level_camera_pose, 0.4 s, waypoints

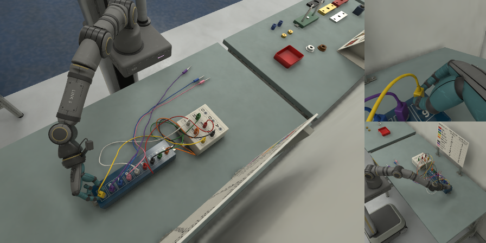R -200 662 92, 71 65 -28, -33 -4 -94, 5, tips 12 27 104, 13 52 105, 5 38 53. Base. Camera 747, 8 87 48, 100 -10 0
R450666273571565472467496406005t500500500i500500500m500500500 B500500500

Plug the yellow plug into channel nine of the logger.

R450667273571565472467496406000t501511496i502489496
